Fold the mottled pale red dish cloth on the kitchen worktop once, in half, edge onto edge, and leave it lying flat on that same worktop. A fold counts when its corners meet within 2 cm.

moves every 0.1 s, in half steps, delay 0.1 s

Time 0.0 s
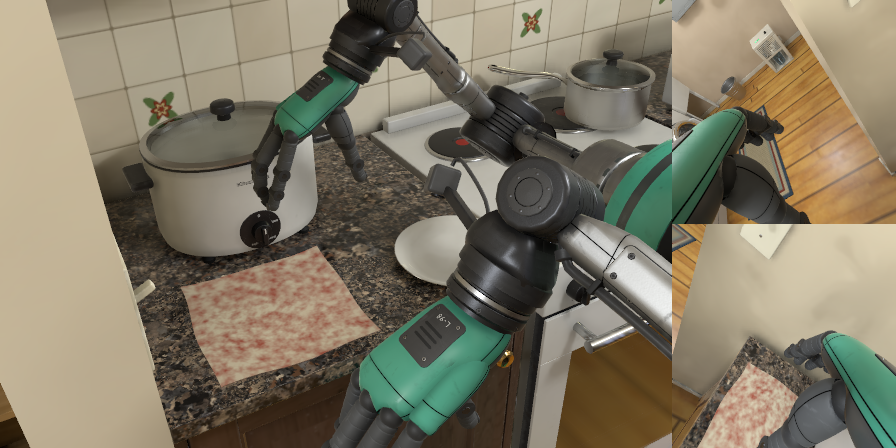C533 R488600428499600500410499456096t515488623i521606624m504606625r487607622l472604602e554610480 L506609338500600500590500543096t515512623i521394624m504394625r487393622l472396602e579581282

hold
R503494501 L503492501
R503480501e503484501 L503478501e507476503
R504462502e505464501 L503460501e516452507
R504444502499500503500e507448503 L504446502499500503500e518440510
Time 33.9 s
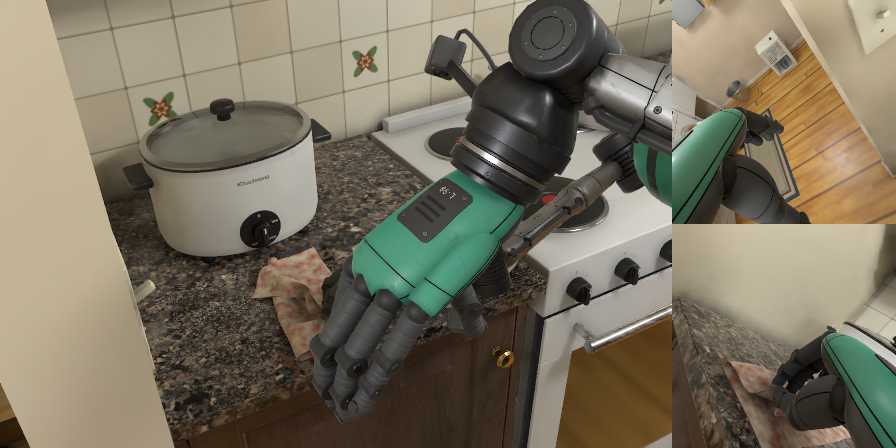C533 R490656435440579512423439516000t517548620i521561626m504555624r488552622l472554609e605624479 L506584338501600500590500543096t515512623i521394624m504394625r487393622l472396602e586552287

R500500500499500498500
R502500499498500489500t500507497i499488496m500498499r500502500l500502500
R504498500495500477500t499495502i499494498m500502500r500506500l500506500
R506498499496502470500t498484504i500501500m500507501r500508499l501508500
R506496499494502466500i500499499m500505501r500506500l500506500
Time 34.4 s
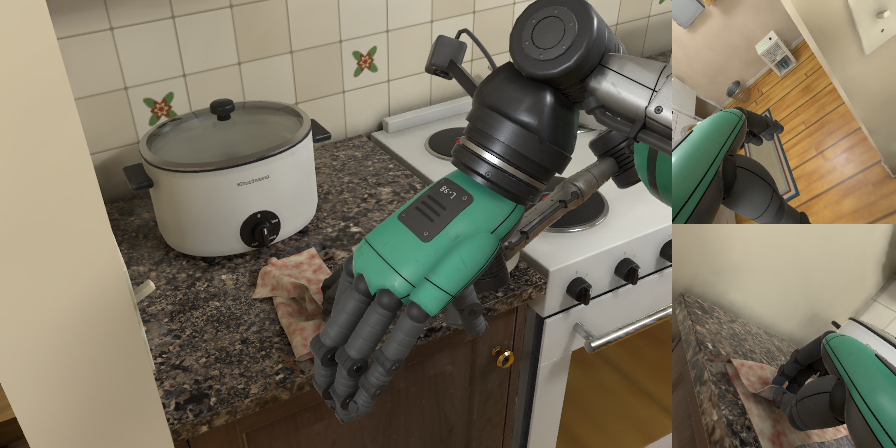C533 R491657435446583511418445517000t517548620i521561626m504555624r488554622l472556609e603621481 L506584338501600500590500543096t515512623i521394624m504394625r487393622l472396602e586552287

R504496500494500466500t499481503i500507500m500509501r500509500l500509500
R504496500494500466500t500494501i500502500m500502500r500503500l500503500
R504496500494500466500t500493500i500507500m500506500r500507500l500507500e457470514
R504496500494502466500t500500499i500502500m500502500r500502500l500502500
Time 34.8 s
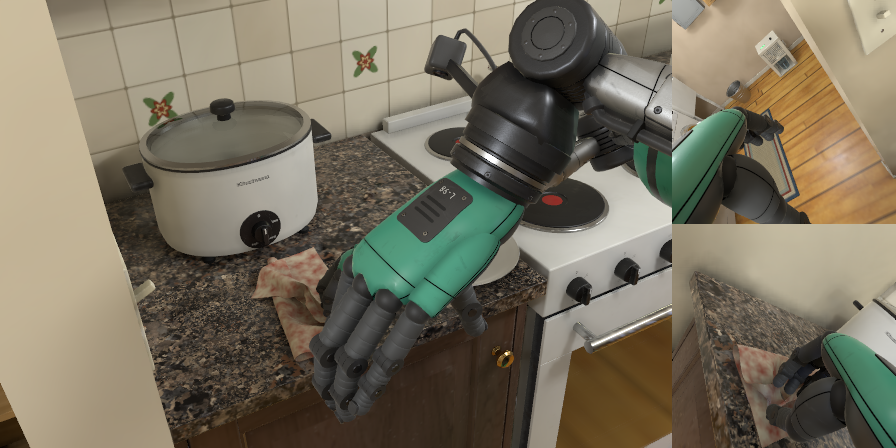C533 R493657434467594507408466518021t515528625i521563625m504564625r488564622l473566609e596616484 L506584338501600500590500543096t515512623i521394624m504394625r487393622l472396602e586552287

R503496501494502466500t500494500i500507500m500507500r500507500l500507500
R503496501494500466500t500498500i500502500m500502500r500502500l500502500
R503496498494500466500t500493500i500507500m500507500r500507500l500507500
R504496500495500468500t500494500i500506500r500506500l500506500
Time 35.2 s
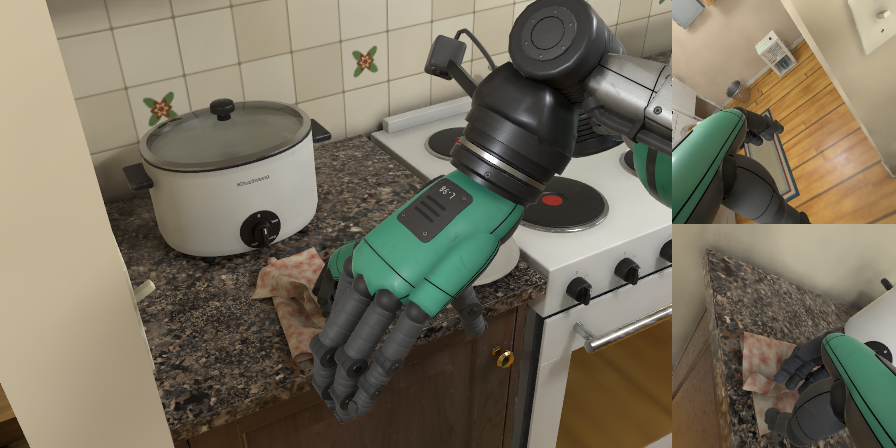C533 R494656434490599502403490520029t515525624i521569625m504569625r487569622l473571609e587611486 L506584338501600500590500543096t515512623i521394624m504394625r487393622l472396602e586552287

R502496499496500479500m500505500
hold
hold
hold
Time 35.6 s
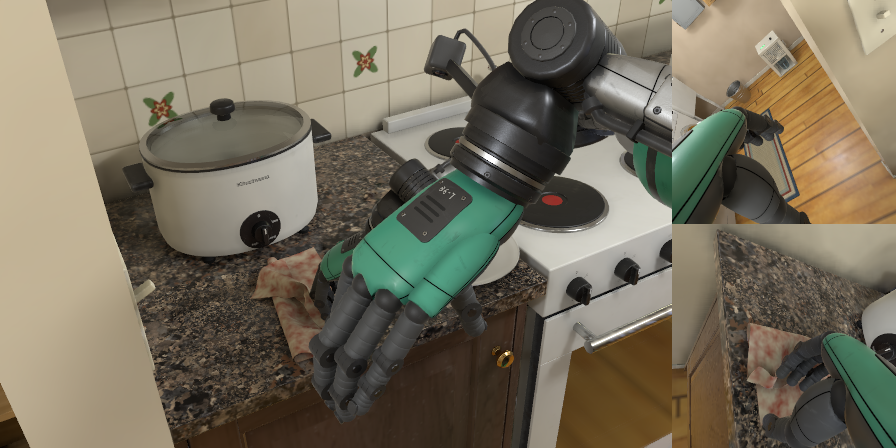C533 R495656433505600499402505519040t515519624i521574625m504574625r487575622l473577609e582609486 L506584338501600499590500543096t515512623i521394624m504394625r487393622l472396602e586552287

R493496497499486503500t500501500i500499500r500499500
R488494491500472504500
R484494489500466504500
R485498490500466504500e502492503
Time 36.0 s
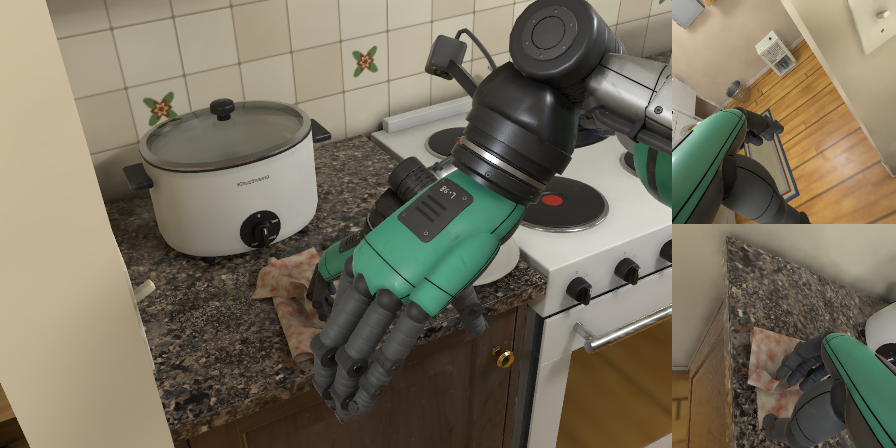C533 R494655433504600500401504510040t515520624i521574625m504574625r487574622l473577609e582609486 L506584338501600500590500543096t515512623i521394624m504394625r487393622l472396602e586552287

R488506491499468505500e501492502
R489516493499472505500
R492520495498480504500
R495520496499488503500
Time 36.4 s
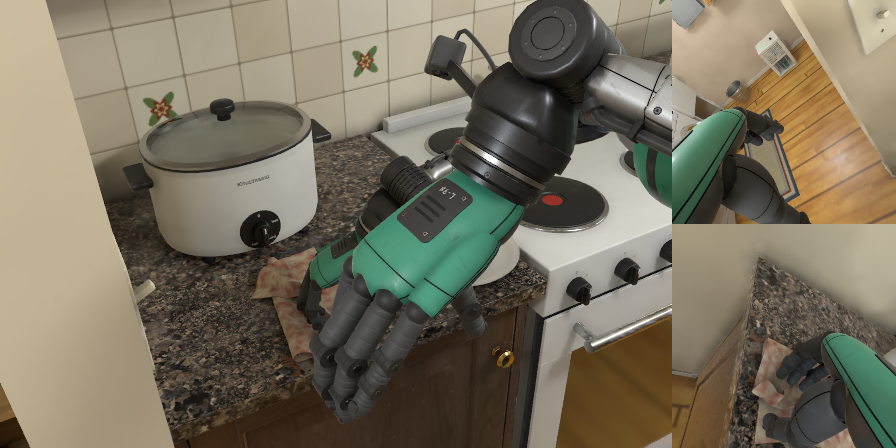C533 R491656431501600500401501490039t515520624i521574625m504574625r487574622l473577609e582607487 L506584338501600500590500543096t515512623i521394624m504394625r487393622l472396602e586552287

hold
hold
hold
R500500500t500501500r500496500l500495500
Rt501506499i500498500m500498500r500495500l500494500
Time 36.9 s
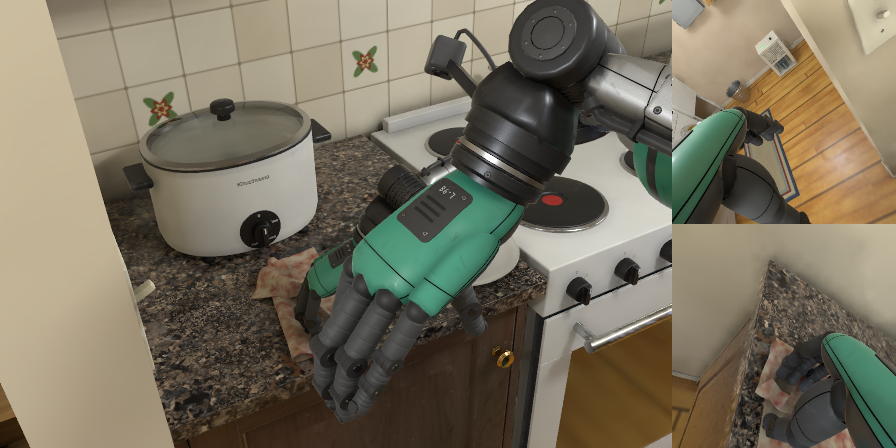C533 R490659430499600500402499483039t515520624i521574625m504574625r487574622l473577609e582608487 L506584338501600500590500543096t515512623i521394624m504394625r487393622l472396602e586552287

Rt500502500r500498500l500498500
Rt500504500m500499500r500497500l500497500
Rt500509498i500495499m500497499
Rt500502500i500499500m500499500r500499500l500498500
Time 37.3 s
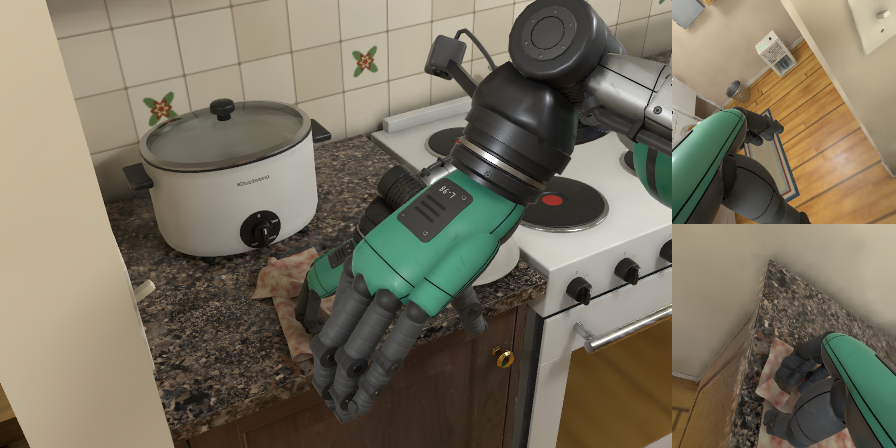C533 R490659430499600500402499483034t515523624i521572625m504573625r487570622l473573609e582608487 L506584338501600499590500543096t515512623i521394624m504394625r487393622l472396602e586552287

Rt500505499i500497500m500497500r500497500l500497500
Rt500497502m500497501r500501500l500501500
Rt500503500m500499500r500498500l500498500
Rt500497501m500498500r500501500l500501500
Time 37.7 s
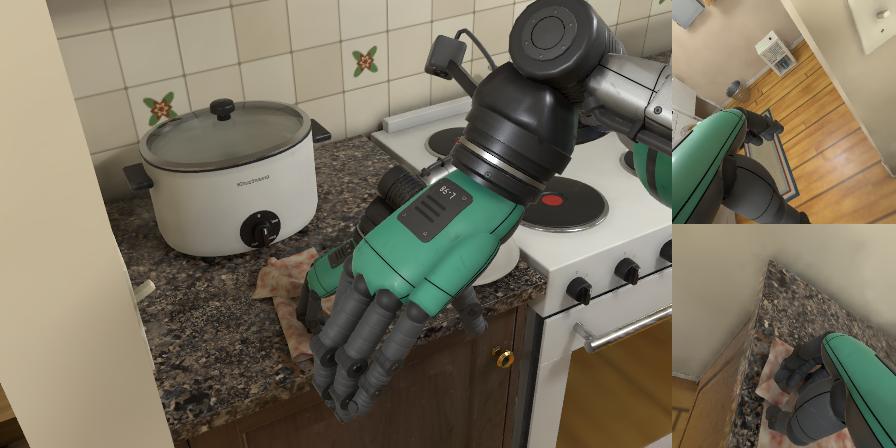C533 R490659430499600500402499483026t515529624i521569625m504570625r487567622l473569609e582608487 L506584338501600500590500543096t515512623i521394624m504394625r487393622l472396602e586552287

Rt500501500r500496500l500496500
Rt500505499i500498500m500497500r500496500l500496500
Rt500501500i500500501m500499500r500498500l500498500
Rt500506499i500498500m500498500r500498500l500498500
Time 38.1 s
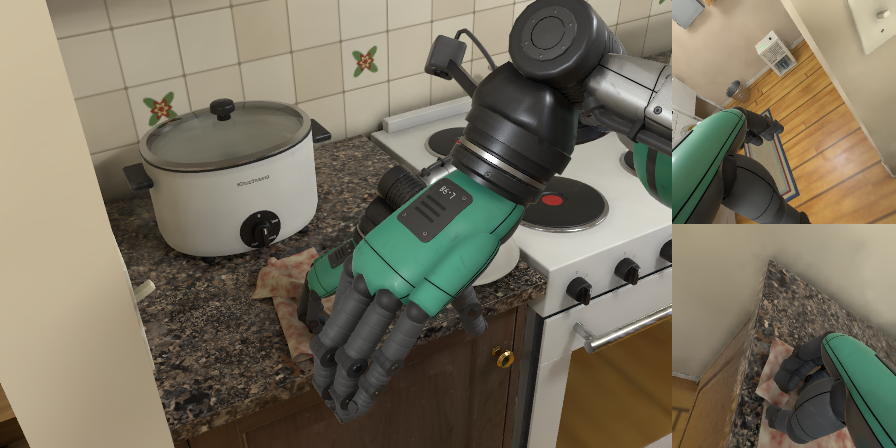C533 R490659430499600500402499483024t515529624i521568625m504568625r487565622l473567609e582608487 L506584338501600500590500543096t515512623i521394624m504394625r487393622l472396602e586552287

Rt500499501i500499500m500498500
Rt500499500m500499500r500497500l500497500
Rt500504499i500496499m500498499r500497500l500497500
Rt500500501i500498500m500498500r500501500l500501500
Rt500502500i500499500m500499500r500499500l500499500
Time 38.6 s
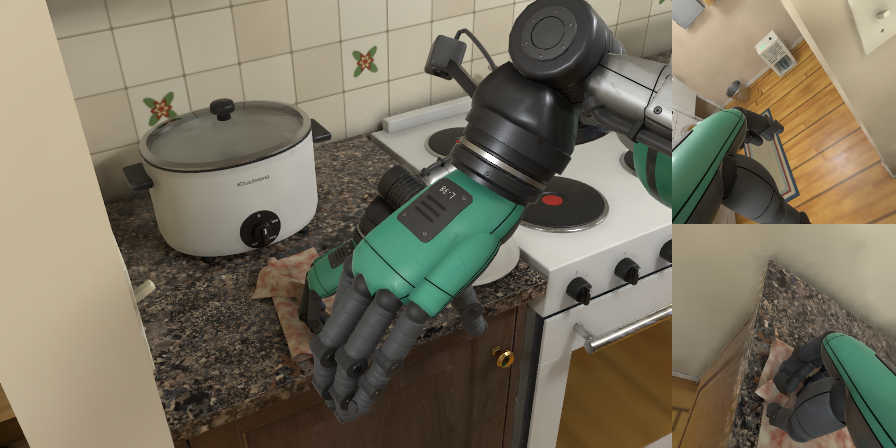C533 R490659430499600500402499483017t515533624i521564625m504565625r487561622l472563609e582608487 L506584338501600500590500543096t515512623i521394624m504394625r487393622l472396602e586552287

Rt501507498i500497499m500498500r500499500l500499500
Rt502516495i500492498m500495499r500496500l500496500
Rt501512496i500494498m500496499
Rt500509497i500495499m500497499
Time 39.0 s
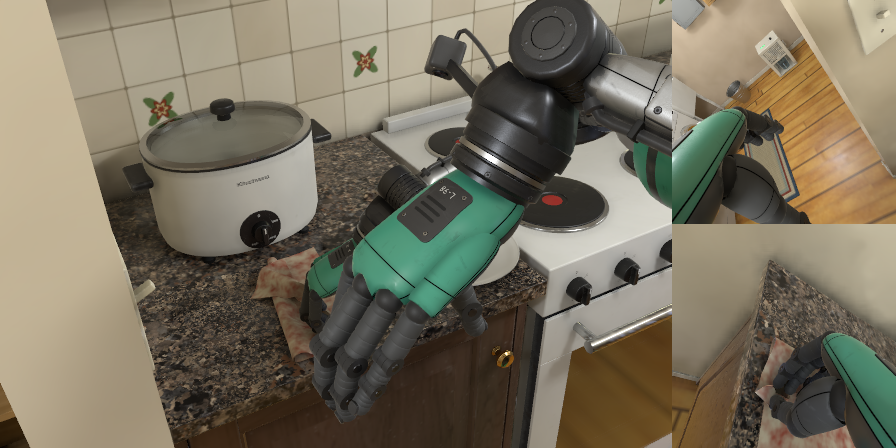C533 R490659430499600500402499483003t516542621i521559624m504561624r487560622l472562609e582608487 L506584338501600500590500543096t515512623i521394624m504394625r487393622l472396602e586552287

Rt500505498i500497499m500498499r500498500l500499500
Rr500499500l500499500
Rm500498500r500499500
Ri500497499l500499500
Rr500499500
Rt501504499i499496499m500499500l500499500
hold
Rr500499500l500499500
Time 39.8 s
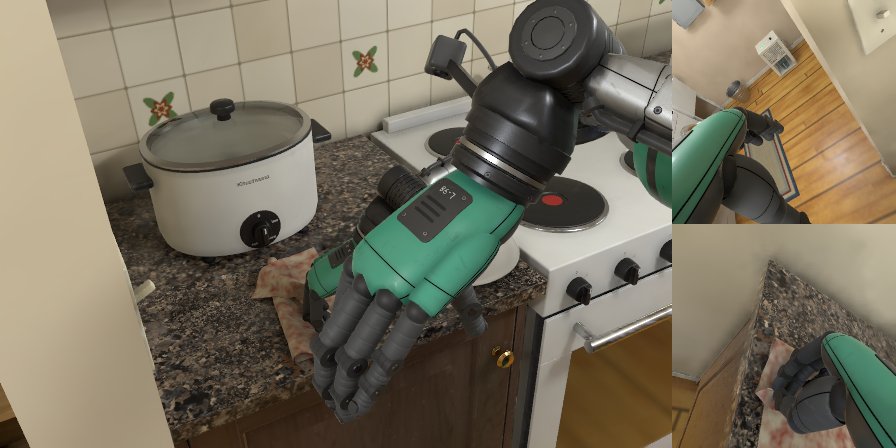C533 R490659430499600500402499483000t516547620i520557623m504557624r487557622l472559609e582608487 L506584338501600500590500543096t515512623i521394624m504394625r487393622l472396602e586552287

Ri500495499m500499500l500499500
Rt501504499r500499500l500499500
Rm500499500r500499500l500499500
Rt501505498m500499500r500499500l500499500
R501498502500498500500t501506498i500495499m500498500r500499500l500499500
R505498504500496500500r500499500l500499500
R508498509499492503500i500494498r500499500l500499500
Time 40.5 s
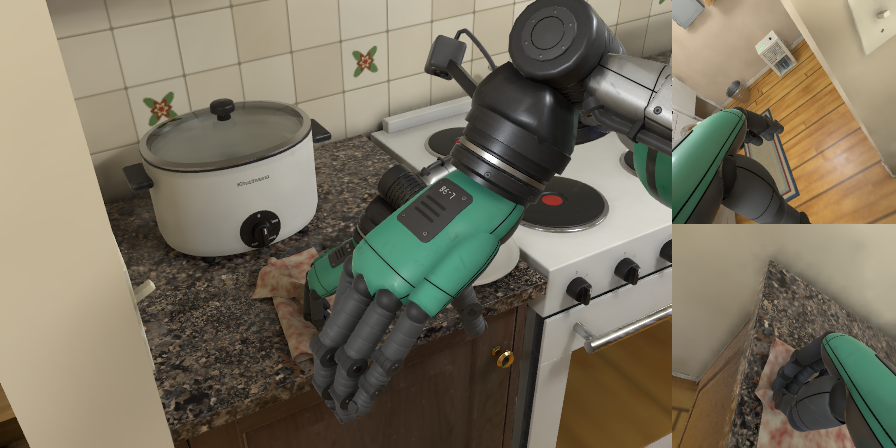C533 R490659431499600500402499482000t516547621i521557624m504555624r488555622l472557609e582608487 L506584338501600500590500543096t515512623i521394624m504394625r487393622l472396602e586552287

R510500513498490504500t501506498i499493498m500498500r500498500l500498500
R512498516498490504500
R512498516499488503500t501507497
R511498514499490503500i500493497r500499500l500499500
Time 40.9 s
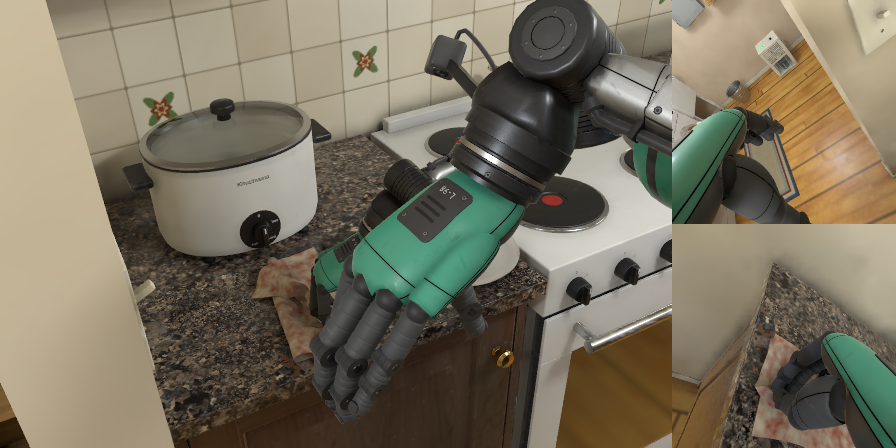C533 R492659433497600499403497475000t516547621i520556625m504554624r487553622l472555609e588609487 L506584338501600500590500543096t515512623i521394624m504394625r487393622l472396602e586552287

R509498511499492503500t501508497i500492497e524512497
R507498508499494503500e519512496
Re507508496
Rm500498499r500499500
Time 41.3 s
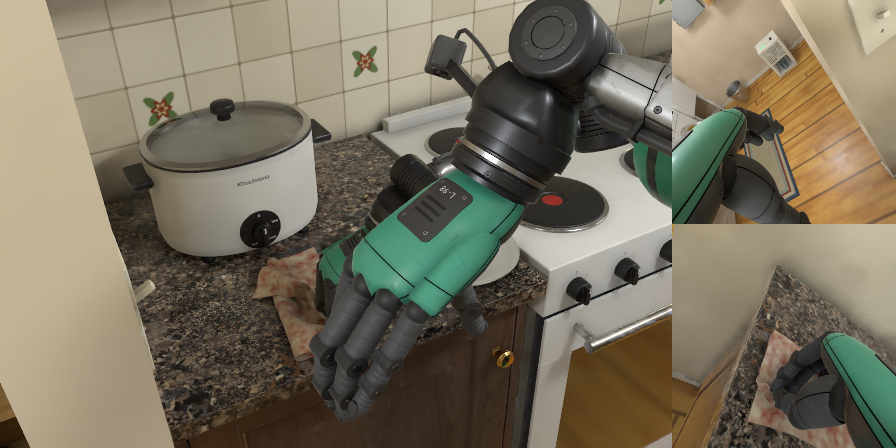C533 R494659435495600498405495470000t516548621i521556625m504554624r487553622l472554609e592611486 L506584338501600500590500543096t515512623i521394624m504394625r487393622l472396602e586552287

Rl500499500
hold
R504500502
R512500504
R516502507
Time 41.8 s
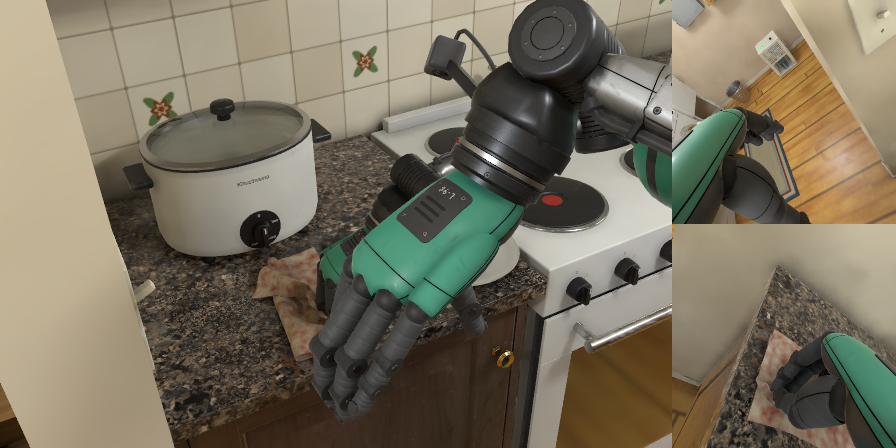C533 R494659436495600498405495470000t516548621i521556625m504554624r488552622l472553609e593612486 L506584338501600500590500543096t515512623i521394624m504394625r487393622l472396602e586552287

R515500505502502499500e519512496
R508500502501502497500t501506498i499493498m500499500r500501500l500501500e506512494
R501500497503504493500t500498500i500497499m500502500r500504500l500504500e490504499
R496500498504506491500t500488502i500503500m500507501r500509500l500508500
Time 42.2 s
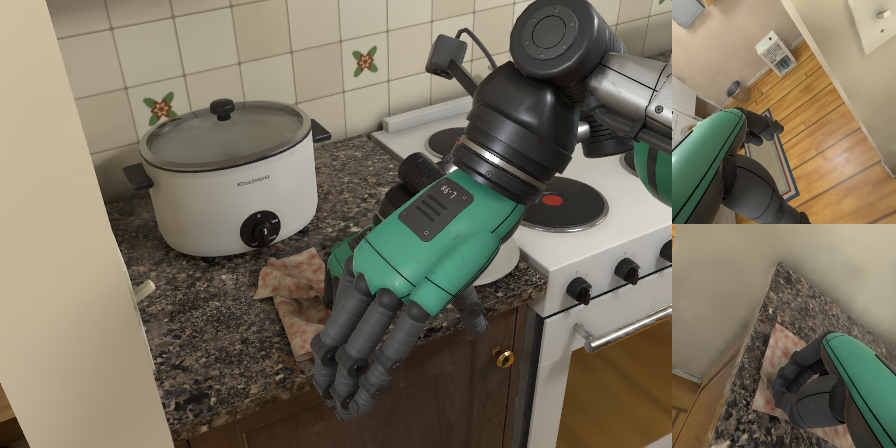C533 R497659436496600499404496471000t515547622i521556625m504554624r488552622l472554609e596613486 L506584338501600499590500543096t515512623i521394624m504394625r487393622l472396602e586552287

R493498497503508489500t500485503i500505501m500508501r500509500l499509500
R495498496503508489500i500505501m500506501l500507500
R496498493503506489500t500490501i500506500m500506500r500506500l500507500
R498498492503506489500m500504500
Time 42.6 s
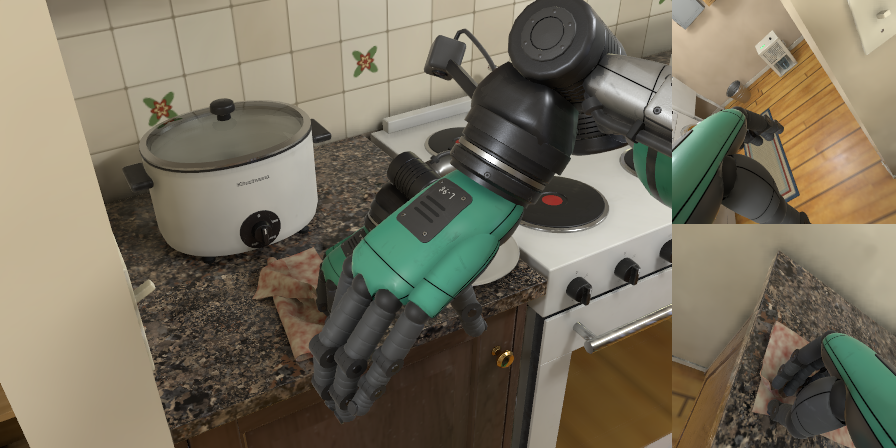C533 R496659436504600501403504476013t515533624i521561626m504561625r487561622l472563609e591612486 L506584338501600499590500543096t515512623i521394624m504394625r487393622l472396602e586552287

R498498492503506489500t500494500i500506500m500506500r500506500l500506500
R498500489503508489500t500497500i500504500m500503500r500503500l500503500
R498500489503508489500t500495500i500506500m500505500r500506500l500505500
R499498491502506492500t500496500i500504500r500504500
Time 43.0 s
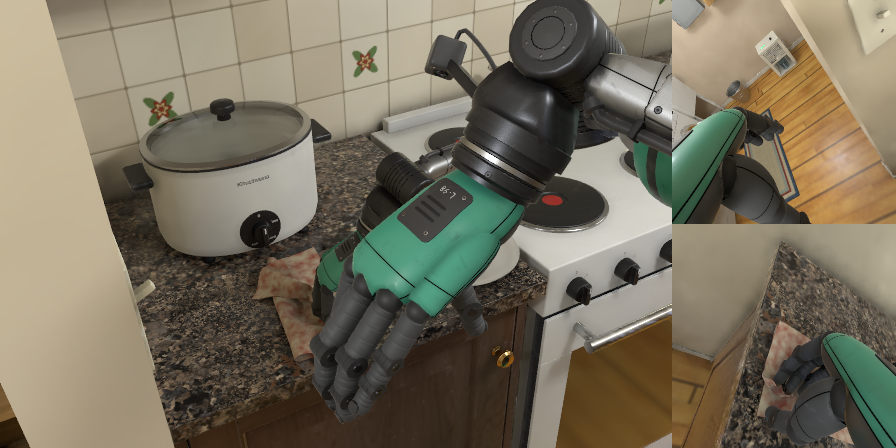C533 R496659434512599502403512481025t515527624i521567625m504567625r487567622l472569609e585610486 L506584338501600499590500543096t515512623i521394624m504394625r487393622l472396602e586552287

hold
hold
hold
R506498506501500497500
R512498512500498493500
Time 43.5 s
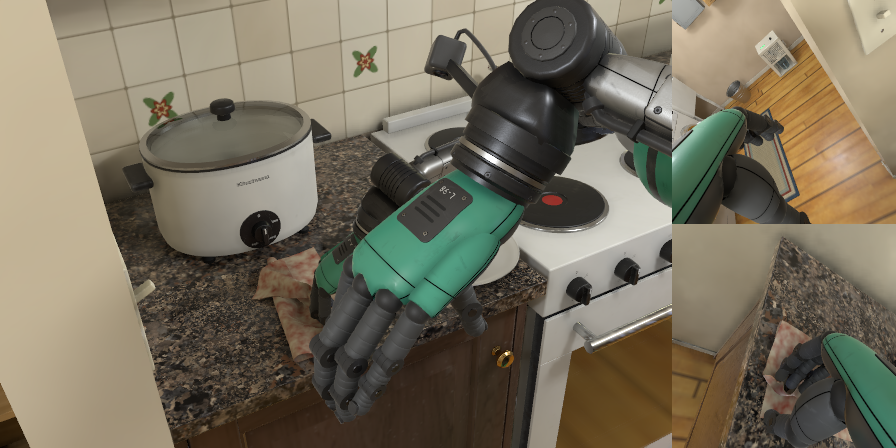C533 R496659433515599503403515483032t515524624i521570625m504570625r487571622l472573609e582608486 L506584338501600499590500543096t515512623i521394624m504394625r487393622l472396602e586552287

R515498514502498492500
R515500514502500492500
R515498514502500492500
R515498514502500492500
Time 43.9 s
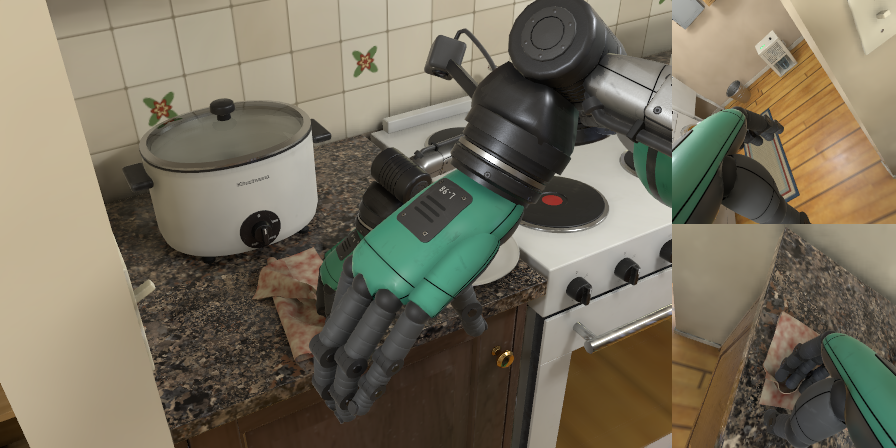C533 R499659435519598504404519482032t515524624i521570625m504570625r487571622l472573609e583608486 L506584338501600500590500543096t515512623i521394624m504394625r487393622l472396602e586552287

R513498511500500493500
R510498508500500496500
R505498504501500497500
hold
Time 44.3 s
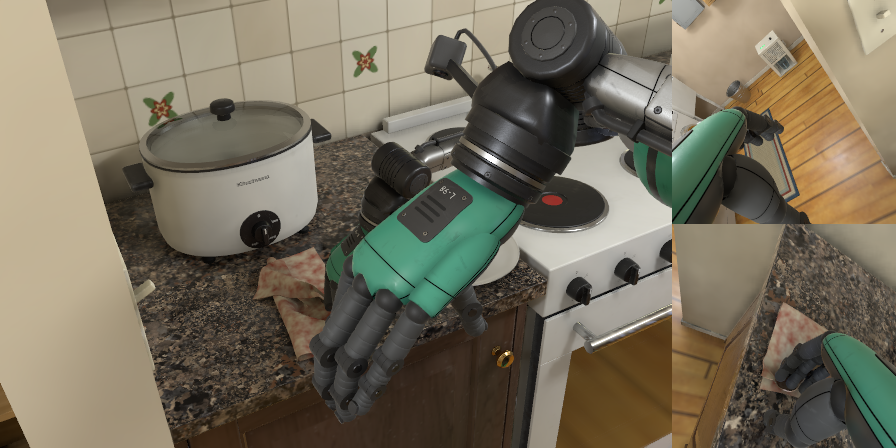C533 R502658438524597504405524482032t515524624i521570625m504570625r487571622l472573609e585609487 L506584338501600500590500543096t515512623i521394624m504394625r487393622l472396602e586552287

hold
R500500500
R503500501 L502500503
R512498504 L505506520501506502500
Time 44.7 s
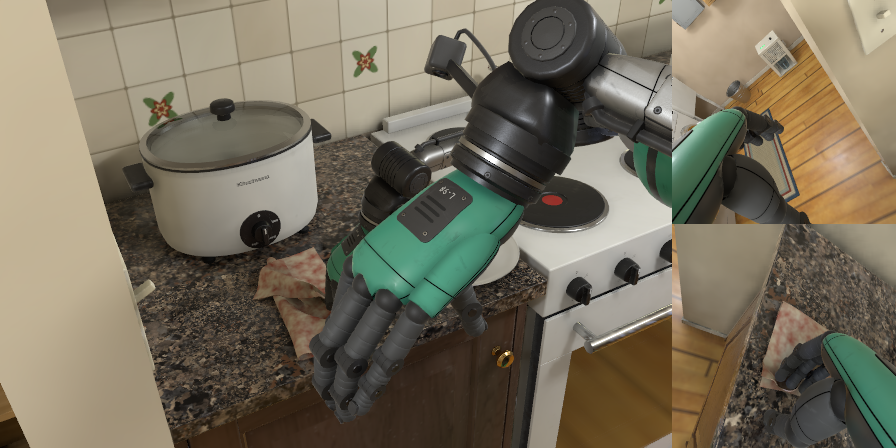C533 R502658438525597505405525482032t515524624i521570625m504570625r487571622l472573609e585609487 L506584338501600500590500543096t515512623i521394624m504394625r487393622l472396602e586552287

R521496508500502500500 L508514544500516504500
R525490511 L513528572501524509500
R519480512500500500500 L518538592502532511500
R496460516499494503500 L518546599503534512500
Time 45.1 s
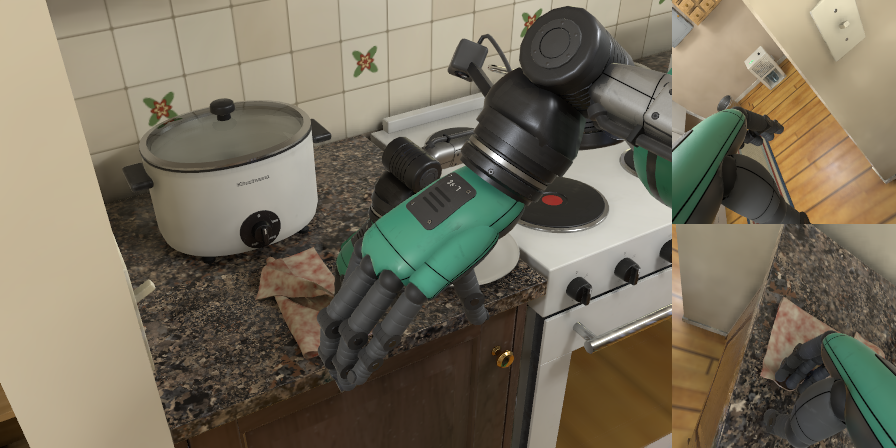C533 R506657440524597504405525483032t515524624i521570625m504570625r487571622l472573609e589611486 L508588349496600500595503532096t515512623i521394624m504394625r487393622l472396602e585553288

R473444521499490505500e488490503 L515550598503536512500
R448448527499488505500 L510556594505536511500
R434464530499486503500 L508558591505536511500
R424476529501486502500 L508562586505534511500
